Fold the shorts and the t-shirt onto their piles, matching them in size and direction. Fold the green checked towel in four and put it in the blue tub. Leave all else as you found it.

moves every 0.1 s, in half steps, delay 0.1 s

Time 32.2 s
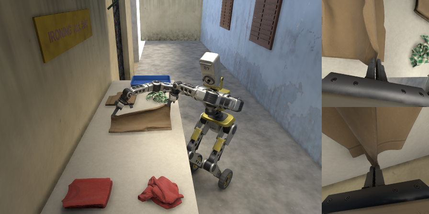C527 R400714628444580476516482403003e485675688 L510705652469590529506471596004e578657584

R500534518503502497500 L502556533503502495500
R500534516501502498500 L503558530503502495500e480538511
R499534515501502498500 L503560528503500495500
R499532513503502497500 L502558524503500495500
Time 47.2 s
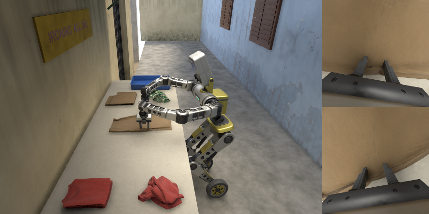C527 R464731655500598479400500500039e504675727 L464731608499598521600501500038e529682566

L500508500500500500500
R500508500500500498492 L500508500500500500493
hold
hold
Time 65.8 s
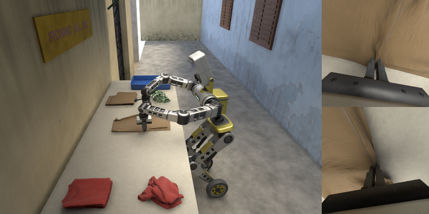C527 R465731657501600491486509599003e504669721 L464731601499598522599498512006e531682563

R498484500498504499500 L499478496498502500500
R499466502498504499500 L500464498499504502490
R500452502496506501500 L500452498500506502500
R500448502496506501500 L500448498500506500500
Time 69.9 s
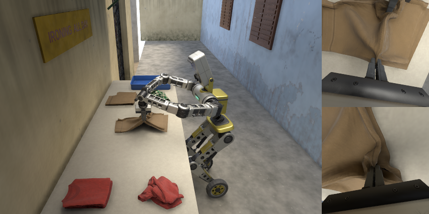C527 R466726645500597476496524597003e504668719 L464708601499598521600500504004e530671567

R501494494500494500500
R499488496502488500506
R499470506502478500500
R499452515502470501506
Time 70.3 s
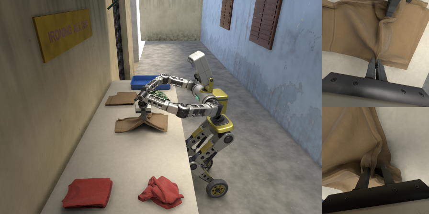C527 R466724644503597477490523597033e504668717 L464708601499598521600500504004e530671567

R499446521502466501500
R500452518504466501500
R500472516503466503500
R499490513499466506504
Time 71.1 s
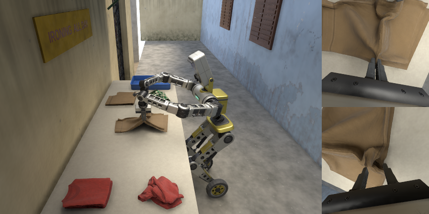C527 R465713650506598480445520581043e505665719 L464708601499598521600500504004e530671567

R500500508498466509500
R500500508498466509505
R499500506498468509500
R499502506498468509500
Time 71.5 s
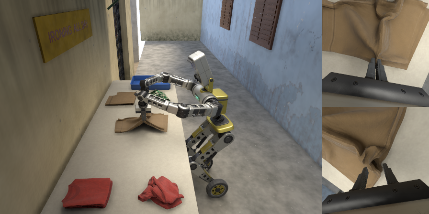C527 R465712652505598480424516563044e505666721 L464708601499598521600500504004e530671567

R499502506496466509500e503498512
R499502506496466509500
R499500504498468509500
R499500504498468509500
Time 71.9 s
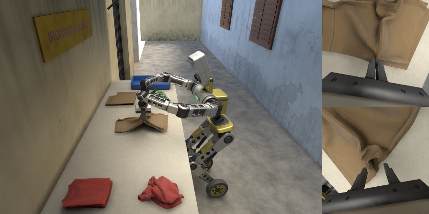C527 R465713654503598479408511538048e505667724 L464708601499598521600500504004e530671567

R499502504498466509500
R499502504498466509500
R499502502496468509500
R499502502496468509500
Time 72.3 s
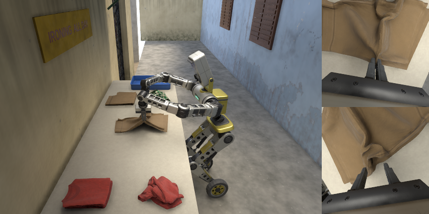C527 R465713655502597478401505513048e505668726 L464708601499598521600500504004e530671567

R500502502498470509500
R500502502499472506508
R500502500499478504500
R500502500499486504500
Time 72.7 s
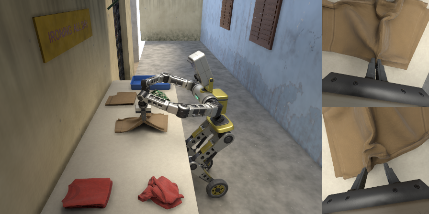C527 R465714655501597476400499491056e505669727 L464708601499598521600500504004e530671567

R500500500499494502500
hold
R500500500500500500500
hold
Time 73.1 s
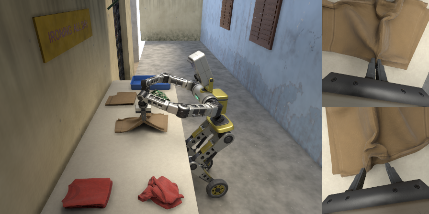C527 R465714655501597476401497486056e505670727 L464708601499598521600500504004e530671567

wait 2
R504508499500496500500
R508518500500492502500
R511528502500490502500
R511536502499488502513
R508544498499490502500
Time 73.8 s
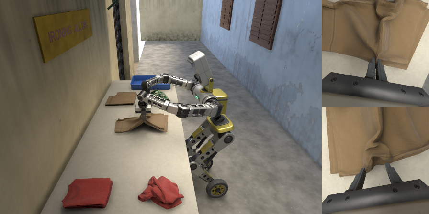C527 R466717655501597476402496481056e505671728 L464708601499598521600500504004e530671567

R503548497500494502500
R501546496
R501542496
R501532496
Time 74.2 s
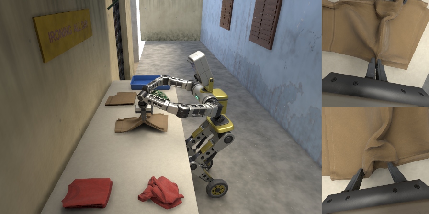C527 R467729654501597476403495476069e504677729 L464708601499598521600500504004e530671567

R501522496
hold
R499516496
hold
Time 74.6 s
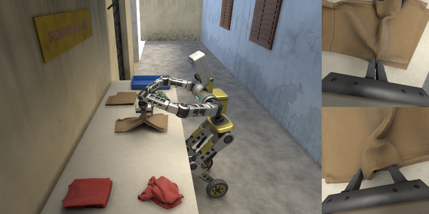C527 R467731654502597476403496476069e504678728 L464707601499598521600500504004e530671567

hold
R501516498499500502492
R503516497499500502490
R501516498499502502490
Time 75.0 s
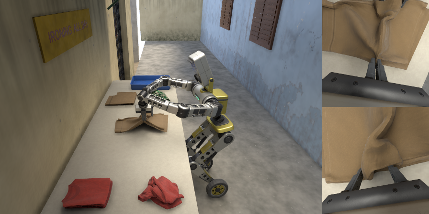C527 R468731654502597476403496475059e504678729 L464707601499598521600500504004e530671567

R500516498499502502490
R500514498
R500514498499500504490
R500514498
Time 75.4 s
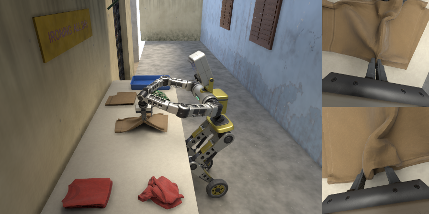C527 R469731654502597476403496476041e504678729 L464707601499598521600500504004e530671567

R500514500499502502490
hold
R500514500500500502494
R500514500500500502500
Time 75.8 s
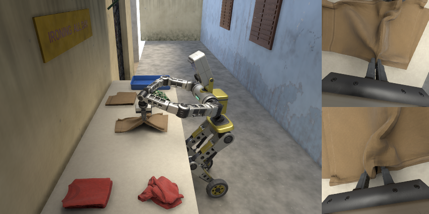C527 R469731654502597476403496476026e504678730 L464707601499598521600500504004e530671567

R500514500499500502492
R502514501
R502514501500500502492
hold
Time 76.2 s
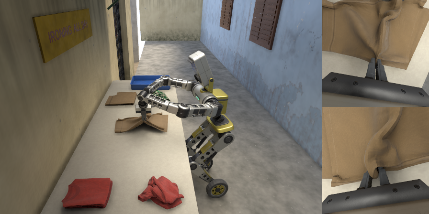C527 R470731654501597475403495476013e505678731 L464707601499598521600500504004e530671567

R500514502500500500494
R502514501500500500494
R505514503502500500495
R505514503502500500495
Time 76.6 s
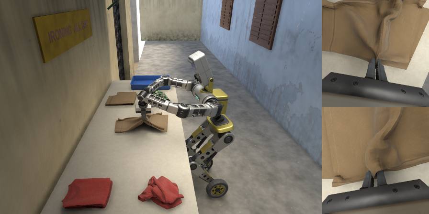C527 R470731654500597475403494476008e505678731 L464707601499598521600500504004e530671567

hold
hold
hold
hold
R501506504501502498500
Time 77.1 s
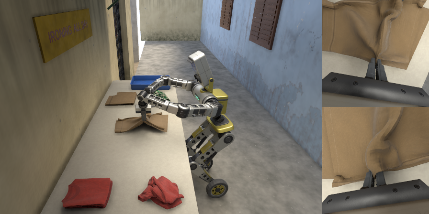C527 R470731654500597475403494476007e505678731 L464708601499598521600500504004e530671567

R499498504501504498500
R497484505501506498500
R495470505501508498500e501480496
R493460504501510498500e503472495
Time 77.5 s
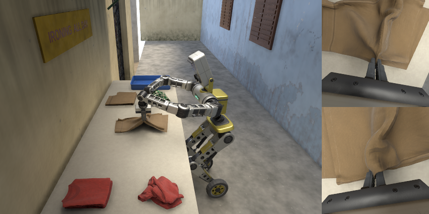C527 R470727655500597476402496480006e505676731 L464708601499598521600500504004e530671567

R491456504499510496500
R489456505500510498500
R489456505500510498500
R493458504500508498500
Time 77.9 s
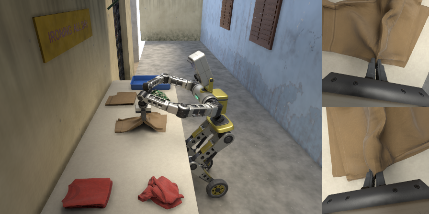C527 R468718656501597476401498488006e506671730 L464708601499598521600500504004e530671567

R493464504500508498500
R495472503
R496480501502504500500
hold
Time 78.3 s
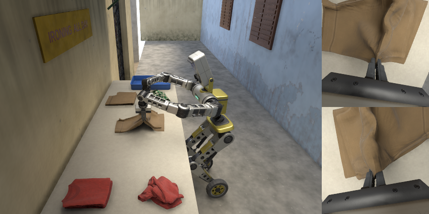C527 R466712657501597476400499492006e506668729 L464708601499598521600500504004e530671567

R500498500500502500500
hold
hold
hold
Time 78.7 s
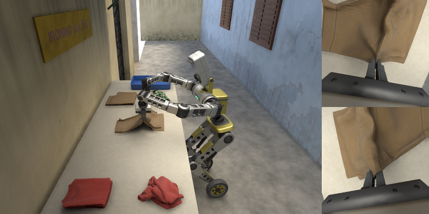C527 R466711657501597476400499493006e506668729 L464708601499598521600500504004e530671567

R498486500 L500486500500500502500
R498472500499500502500 L500472500499500504500
R498456500499500506500 L502456500499500504500
R499446502500502508500 L502444500499500506500e507466504
R499434502500502508500 L502432501500502508500
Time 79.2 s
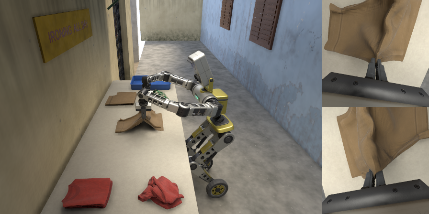C527 R466704657498597476400496493006e507664729 L464700601497598521600503504004e532666568

R501428504500500508500 L504424501500500510500
R500426502500500508500 L504424501500500510500
R499426502500502510500 L504424499498500509500
R499424502499502513500 L504424501498500511500
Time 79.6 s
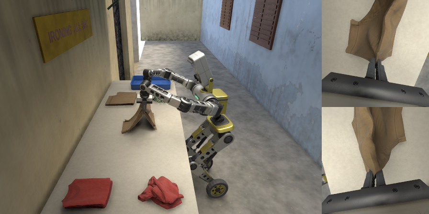C527 R466688657491597476401490494006e510657727 L465684601489597521599510504004e533658570

R500424502499502513500 L505424503499500515500
R502426501500500516500 L506424501500500518500
R505426503499500521500 L508424500499500521500
R509424504497502523500e524460507 L513424501499500521500
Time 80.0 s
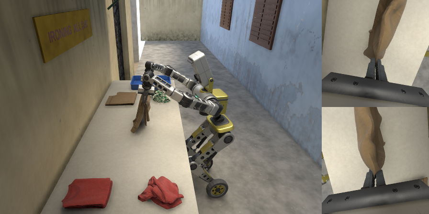C527 R466672658480595475403478495006e513649727 L466667601478595520598522504004e537651570

R509424504499502523500e528460506 L515424503499500523500
R511426503499500521500 L515426503499500523500
R513428503499500521500 L516428500499500523500
R513432503499502521500 L517432502499500521500
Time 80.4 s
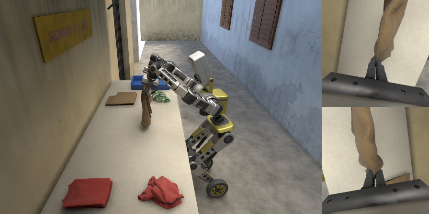C527 R468655659464590474408462496006e519642727 L469651602462591519593538504004e543645568

R513440501500502518500 L515440503500500518500
R509452502499500515500 L511454502499500515500
R505466503498500511500 L508466500498500511500
R502482501 L506482501
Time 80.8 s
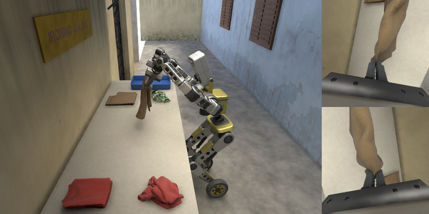C527 R471643659453584474413451497006e522637727 L472639602451585519587549503004e546641568

L502494500
hold
hold
hold
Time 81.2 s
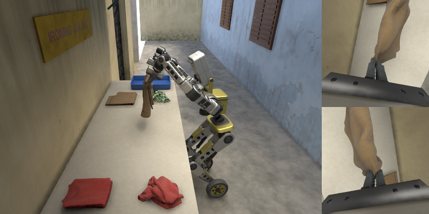C527 R471642659452584474414450497006e522637727 L472638602450585519587550503004e547640568

hold
hold
hold
hold
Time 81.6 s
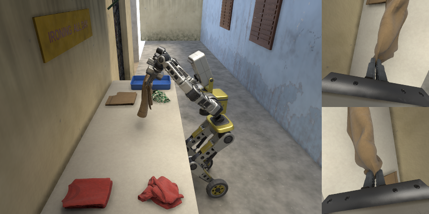C527 R471642659452584474414450497006e522637727 L472638602450585519587550503004e546640568

hold
hold
hold
hold
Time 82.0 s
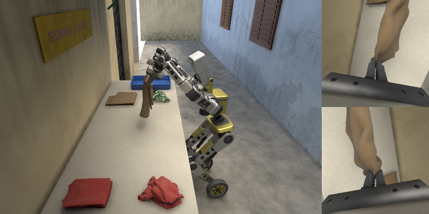C527 R471642659452584474414450497006e522637727 L472638602450585519587550503004e546640568

hold
hold
hold
hold
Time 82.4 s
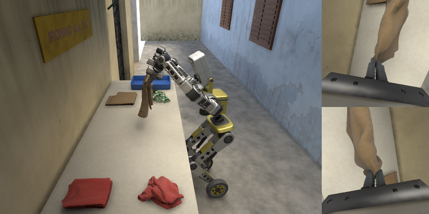C527 R471642659452584474414450497006e522637727 L472638602450585519587550503004e546640568

hold
hold
hold
hold
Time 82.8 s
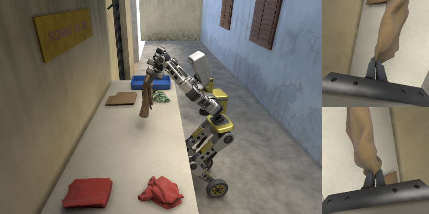C527 R471642659452584474414450497006e522637727 L472638602450585519587550503004e546640568

hold
hold
hold
hold
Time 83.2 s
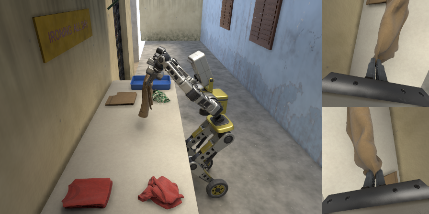C527 R471642659452584474414450497006e522637727 L472638602450585519587550503004e546640568

hold
hold
hold
hold
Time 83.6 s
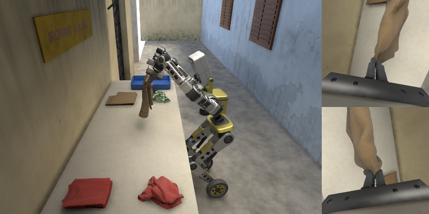C527 R471642659452584474414450497006e522637727 L472638602450585519587550503004e546640568

hold
hold
hold
hold
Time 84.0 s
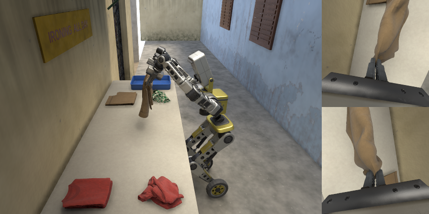C527 R471642659452584474414450497006e522637727 L472638602450585519587550503004e546640568

hold
hold
hold
hold
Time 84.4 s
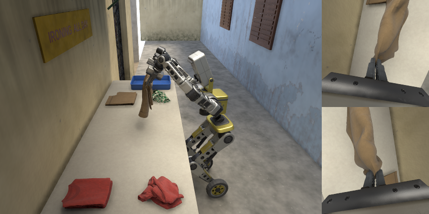C527 R471642659452584474414450497006e522637727 L472638602450585519587550503004e546640568

hold
R499494502500498502500 L500494502500500502500
R495488505 L502490501501498504500
R492480510499496504500 L503486503499494504500
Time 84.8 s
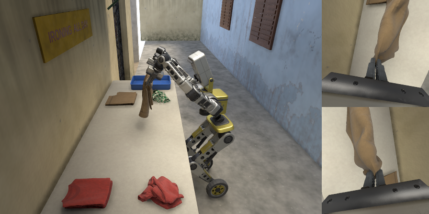C527 R470641659452584474414449496006e523637727 L472637602450584519586550504004e547640568

R490476511499494506500 L503482503499494504500
R487472513499494506500 L503478505499494506500
R485470514499492506500 L503476505500492508500
R487472513499494506500 L503478505498492507500
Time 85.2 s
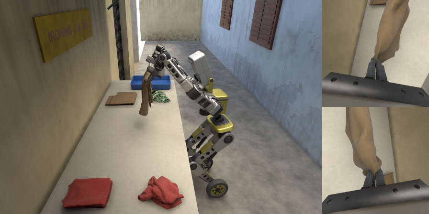C527 R468636662450582471416446492006e523636727 L473633603446582516584554508004e548638569

R489474513499494506500 L501480506498492507500
R490480511501496506500 L502484501
R492486508501498504500 L501488498499496504500
hold
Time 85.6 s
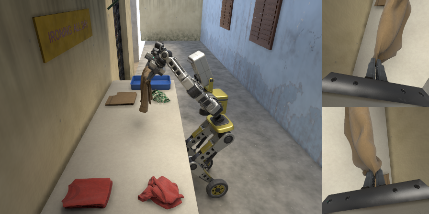C527 R466631664449580468419443489006e524635726 L474629605442580514581557511004e549636571

hold
R499498504 L501500496
hold
hold
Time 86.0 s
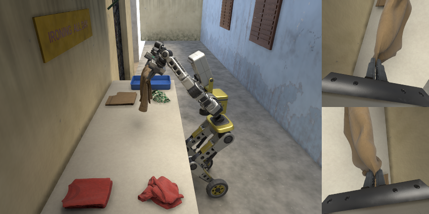C527 R465630664448579468419443488006e524635726 L474629605441580513581558511004e549636571

B500500499
B500500495
B500500489
B500500483
